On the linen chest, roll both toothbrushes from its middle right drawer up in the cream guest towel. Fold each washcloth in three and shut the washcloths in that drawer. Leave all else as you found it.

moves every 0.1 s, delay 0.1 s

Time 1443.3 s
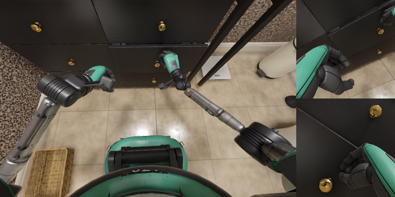C571 R524634363472564571481424562005t515537624i521557625m504557625r488558622l472560609e587589248 L467608304524597501505500400030t515476624i521431626m504430626r488430622l472428609e407586214 E497550

R501500505500500500500r499502501
hold
hold
R501499503
R501499505
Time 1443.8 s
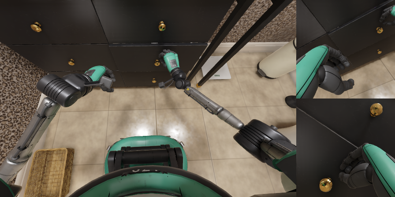C571 R524634364471564571481423562005t515537624i521557625m504557625r487559622l472560609e586589250 L467608304524597501505500400030t515476624i521431626m504430626r488430622l472428609e407586214 E497550

R501500506r499501500
R501500507
R501500507
R501499506r500502500
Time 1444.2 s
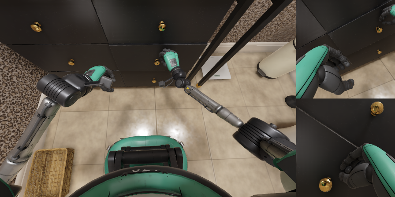C571 R524634366471564571481423562005t515537624i521557625m504557625r487558622l472560609e586588252 L467608304524597501505500400030t515476624i521431626m504430626r488430622l472428609e407586214 E497550

R500499505
R500500503r501499500
R500500503r501499500
R500500504
